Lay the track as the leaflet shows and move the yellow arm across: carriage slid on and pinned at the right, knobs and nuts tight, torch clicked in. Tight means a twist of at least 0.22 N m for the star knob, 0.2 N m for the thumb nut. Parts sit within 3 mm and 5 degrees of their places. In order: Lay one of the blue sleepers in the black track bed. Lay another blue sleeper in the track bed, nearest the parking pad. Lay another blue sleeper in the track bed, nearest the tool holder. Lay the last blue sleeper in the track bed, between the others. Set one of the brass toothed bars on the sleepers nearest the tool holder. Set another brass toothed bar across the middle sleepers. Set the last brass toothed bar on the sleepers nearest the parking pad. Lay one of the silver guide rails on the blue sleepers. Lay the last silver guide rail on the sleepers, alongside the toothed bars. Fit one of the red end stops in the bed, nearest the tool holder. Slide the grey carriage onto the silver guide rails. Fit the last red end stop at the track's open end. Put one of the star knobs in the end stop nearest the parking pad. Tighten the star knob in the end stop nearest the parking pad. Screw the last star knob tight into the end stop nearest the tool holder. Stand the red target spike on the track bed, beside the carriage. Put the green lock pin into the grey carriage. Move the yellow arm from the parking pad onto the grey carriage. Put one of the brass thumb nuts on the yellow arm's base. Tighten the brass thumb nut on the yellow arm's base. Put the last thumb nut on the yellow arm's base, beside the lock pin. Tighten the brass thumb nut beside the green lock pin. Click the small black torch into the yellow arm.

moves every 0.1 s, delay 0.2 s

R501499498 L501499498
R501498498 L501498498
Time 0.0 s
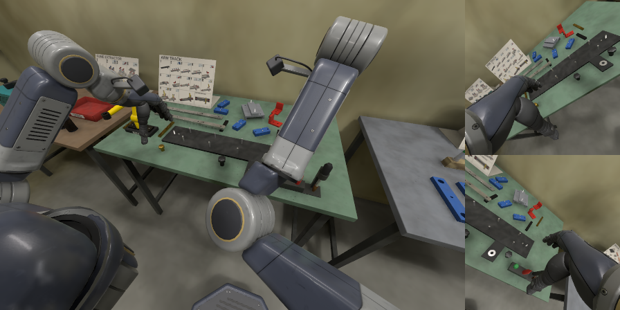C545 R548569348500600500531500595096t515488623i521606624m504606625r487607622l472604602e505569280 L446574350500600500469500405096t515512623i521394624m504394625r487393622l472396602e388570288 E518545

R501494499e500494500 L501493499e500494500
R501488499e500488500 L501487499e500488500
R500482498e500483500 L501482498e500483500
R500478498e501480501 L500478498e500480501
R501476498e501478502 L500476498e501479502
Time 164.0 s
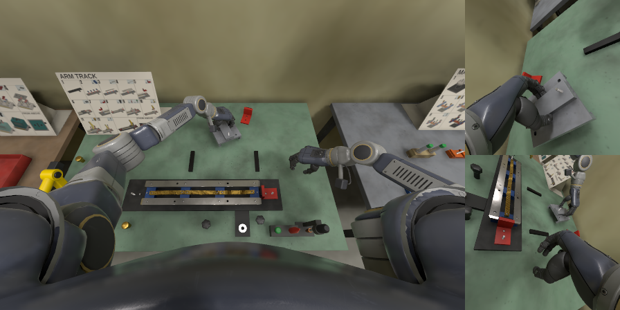C563 R569655313501600500413501550032t515523625i524570626m507570625r490540566l479539560e631572237 L492670376496599509409500458041t515482624i524426625m507426626r490458556l478458551e429600297 E500562

B461466500
B468473500
B477480500
B487489500
hold
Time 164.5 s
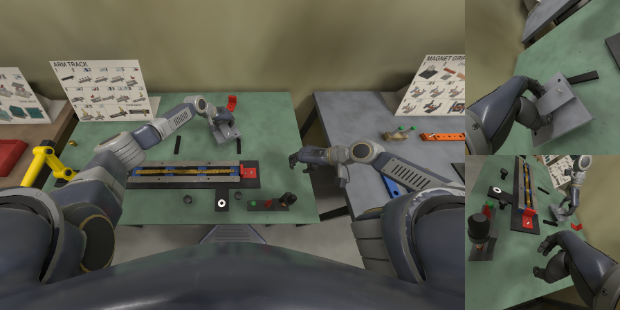C562 R568655315500600500413500550032t515523625i524570626m507570625r490540566l479539560e627573242 L491670378495599510409500457041t515482624i524426625m507426626r490458556l478458551e426600301 E500562

hold
hold
hold
hold
hold
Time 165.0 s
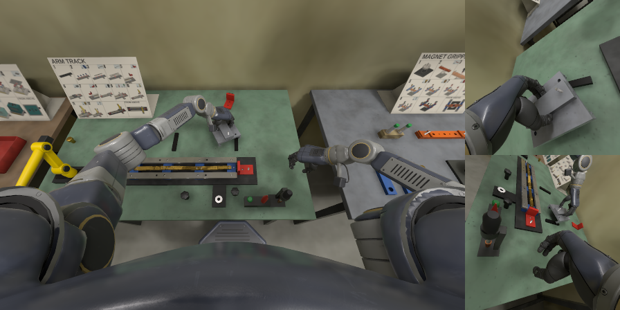C563 R569655315500600500413501550032t515523625i524570626m507570625r490540566l479539560e628573242 L491670378496599509410500457041t515482624i524426625m507426626r490458556l478458551e427600301 E500562

hold
hold
hold
hold
L484494493500496500500
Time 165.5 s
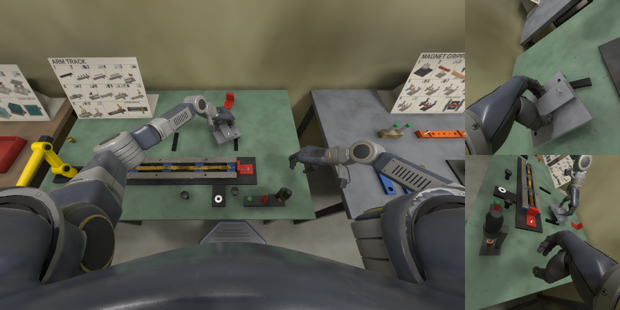C562 R569655315500600500413500550032t515523625i524570626m507570625r490540566l479539560e627573243 L491670378495599510409500457041t515482624i524426625m507426626r490458556l478458551e426600302 E500562

L467491487501492500500
L455490485501490500500
L451489484500489500500e465503474
L449490484500488501500e467501472
L449490485501488501500e470502470
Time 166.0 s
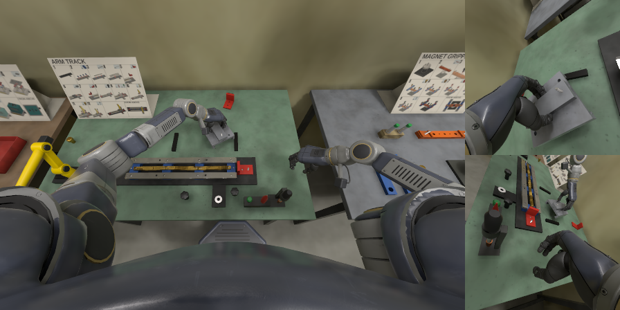C563 R569655314500600500413500550032t515523625i524570626m507570625r490540566l479539560e627573242 L482669375495599510413500451041t515481624i524426625m507426626r490458556l478458551e415602294 E500562

L450489484500488500500e474502469
L451489484500488500500e477501469
L451490484500488501500e480500469
L450490484500488501500e483500469
L450490484500488501500e485499470
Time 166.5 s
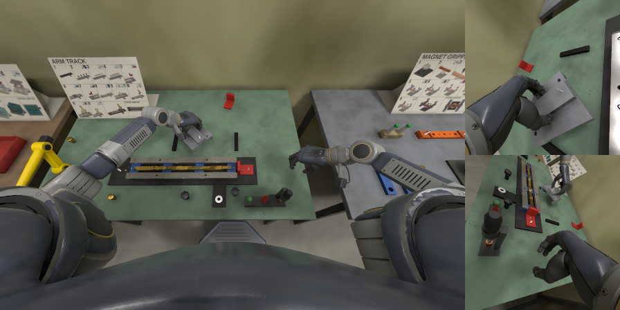C563 R569655315500600500413500550032t515523625i524570626m507570625r490540566l479539560e627573242 L452664366492599509428501430041t515481624i524426625m507426626r490458556l478458551e400604276 E500562

L450490484500488501500e487498471
L450489484500488501500e489497472
L450490484501488501500e491497473
L451492482501488501500e493498473
L452493480500488500500t500474494i498514497r500499500e495498474
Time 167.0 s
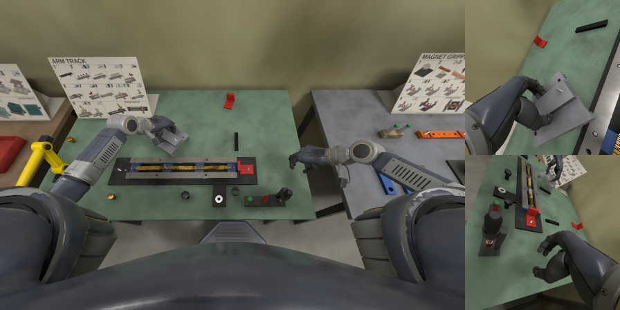C562 R569655315500600500413500550032t515523625i524570626m507570625r490540566l479539560e628573242 L424660358489599507446500416041t515481624i524426625m507426626r490458556l478458551e392604259 E500562

L453494479500488500500e497498475
L453496477500488501500e498498475
L454499475500488501500e500499475
L455501473500488501500e502500476
L457502472500488501500e503500477
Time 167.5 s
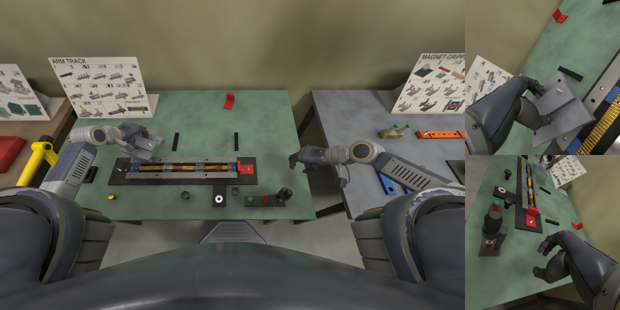C562 R569655315500600500413500550032t515523625i524570626m507570625r490540566l479539560e628573243 L399659349487599506465501406041t515482625i524426625m507426626r490457556l478458551e390604243 E500562

L457502471501488501500e503500478
L457503471500488501500e504500481
L459504472500488501500e504499485
L468506478500490501500e503500489
L479509484500494501500e503502495
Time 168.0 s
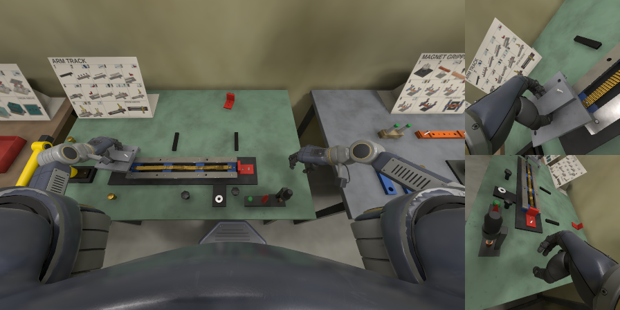C562 R569655315500600500413500550032t515523625i524570626m507570625r490540566l479539560e628573243 L372662333485599502490501400041t514482625i524427625m507426626r490457556l478458551e393604231 E500562

L491511492500497501500e503504499
L498511497t502474493e503504502
L502506499e501502502
Le500500501
hold
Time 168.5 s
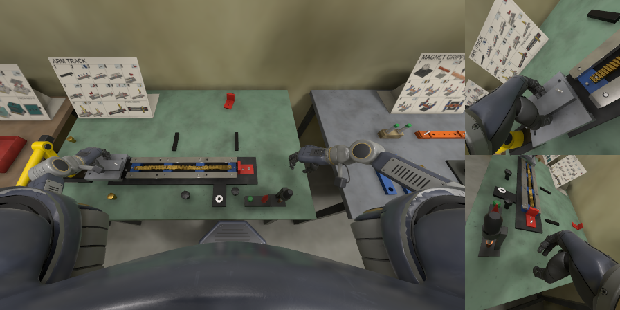C562 R569655315500600500413500550032t515523625i524570626m507570625r490540566l479539560e628573243 L361669326484599501501501400041t514482625i524427625m507426626r490457556l478458551e395606228 E500562

hold
hold
hold
hold
hold
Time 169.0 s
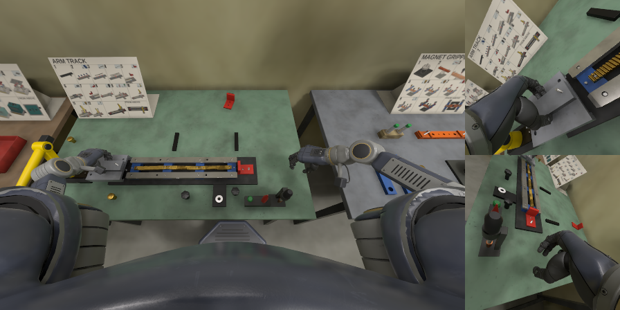C562 R569655315500600500413500550032t515523625i524570626m507570625r490540566l479539560e628573243 L361670326484599501501501400041t515482625i524426625m507426626r490457556l478458551e395606228 E500562

L502496499
hold
hold
hold
L504495499
L506495499
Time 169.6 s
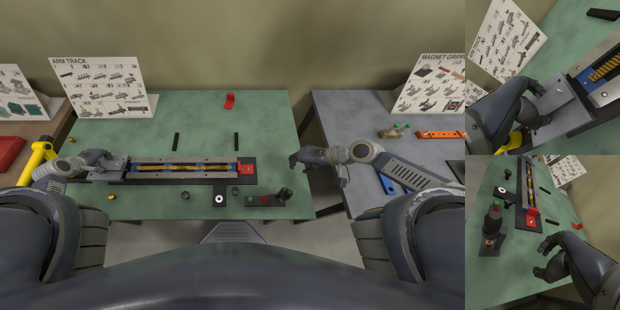C562 R569655315500600500413500550032t515523625i524570626m507570625r490540566l479539560e628573243 L361670326484599501501501400041t515482625i524426625m507426626r490457556l478458551e395606228 E500562

L508496498500499500500
L508496498
L508495499
L509495500
L511496499t503474493
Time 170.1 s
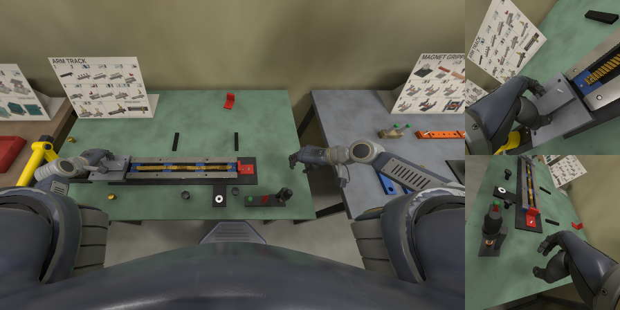C562 R569655315500600500413500550032t515523625i524570626m507570625r490540566l479539560e628573243 L364670326484599500502501400041t515482625i524426625m507426626r490457556l478458551e396607227 E500562

L512496499
L515496499
L516496499e504502496
L511496499e501500498
Le500500499
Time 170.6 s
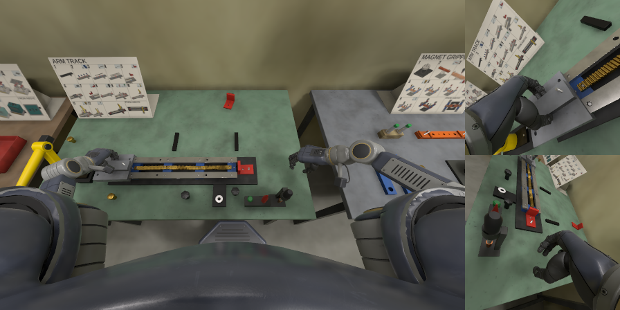C562 R569655315500600500413500550032t515523625i524570626m507570625r490540566l479539560e628573243 L368670326484599501502501400041t515482625i524426625m507426626r490457556l478458551e399609226 E500562

L502496499
hold
hold
hold
L511496499e488487497
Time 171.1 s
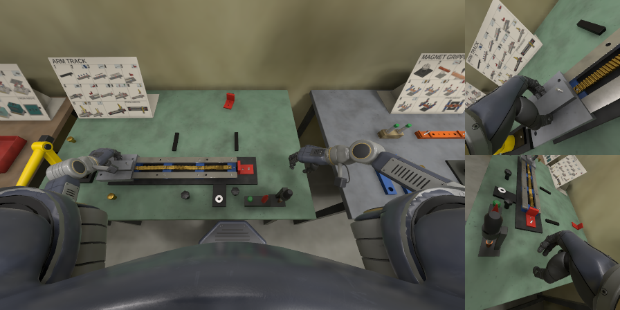C562 R569655315500600500413500550032t515523625i524570626m507570625r490540566l479539560e628573243 L372670326484599500502501400041t516482625i524426625m507426626r490457556l478458551e399610225 E500562

L522496499e483480495
L531495499e486482496
L537495499500501500500e490487498
L542496499e494493500
L545496499e499500501
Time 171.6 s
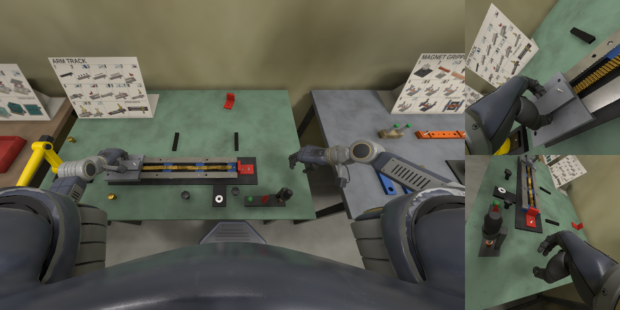C562 R569655315500600500413500550032t515523625i524570626m507570625r490540566l479539560e628573243 L382670326484599500502501400041t516482625i524426625m507426626r490457556l478458551e394604223 E500562

L547496499e504506503
L547496499t500474493e504506506
L547496499e499503511
L547496499e494500516
L547496499e493499521
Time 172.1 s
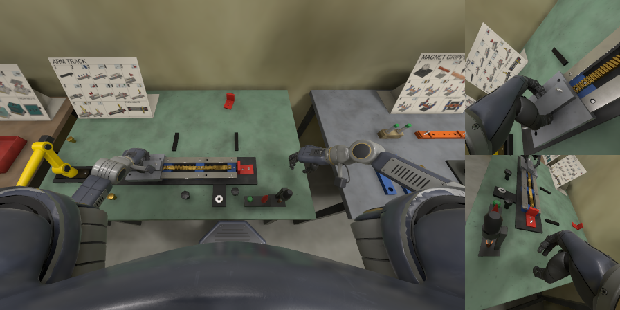C562 R569655315500600500413500550032t515523625i524570626m507570625r490540566l479539560e628573243 L404670326484599500501501400041t516482625i524426625m507426626r490457556l478458551e395604224 E500562

L547496499e493499527
L547496499e499505527
L547496499e510516522
L546496499e519523518
L547496499e523525517
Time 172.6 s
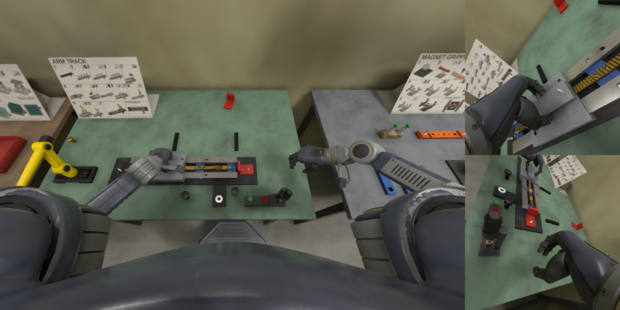C562 R569655315500600500413500550032t515523625i524570626m507570625r490540566l479539560e628573243 L432670326483599501501501400041t515482625i524426625m507426626r490457556l478458551e393606235 E500562

L547496499
L547496499
L546496498
L546496498
L546496499e543522505
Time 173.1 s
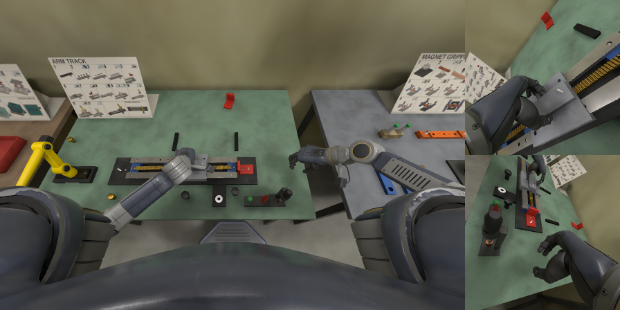C562 R569655315500600500413500550032t515523625i524570626m507570625r490540566l479539560e628573243 L457670326484599500501501400041t515482624i524426625m507426626r490457556l478458551e406619245 E500562

L546496499e549521499
L542496499e551518494
L537496498e550513488
L526496498e540508487
L516496498e527504489
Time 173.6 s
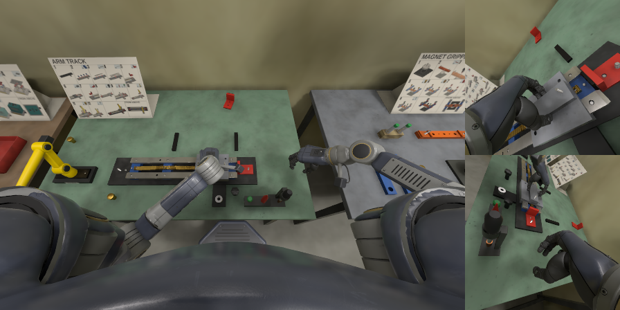C562 R569655315500600500413500550032t515523625i524570626m507570625r490540566l479539560e627573243 L481670326483599500501500400041t515482624i524426625m507426626r490457556l478458551e429630247 E500562

L506496499e515502493
Le506501496
L499496499e503500497
Le503500497
Le502501497
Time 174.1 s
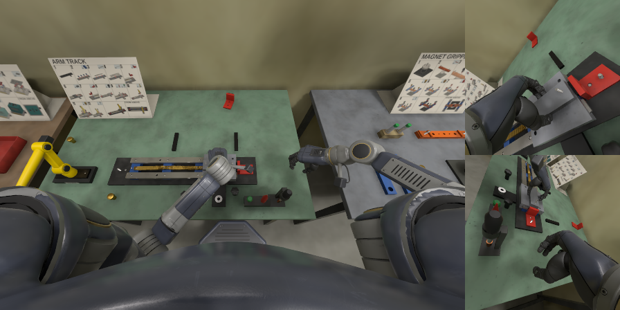C562 R569655315500600500413500550032t515523625i524570626m507570625r490540566l479539560e627573243 L487670326484599500501500400041t515482624i524426625m507426626r490457556l478458551e442632243 E500562

Le502501498
Le502501498
Lt502474493e502500497
hold
hold
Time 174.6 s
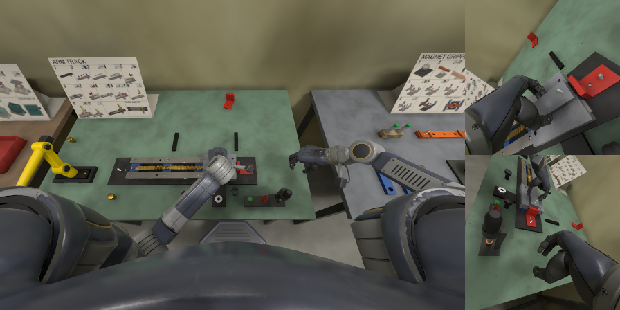C562 R569655315500600500413500550032t515523625i524570626m507570625r490540566l479539560e627573243 L487670326484599500501501400041t515482625i524426625m507426626r490457556l478458551e442632243 E500562

L499499498t502480496i499510498m500510497
Lt500493499i500504499m500503499
Lt500501500i500499500m500499500
Lt500502500i500498500m500498500
Lt500503500i500497500m500497500
Lt500504500i500496500m500496500
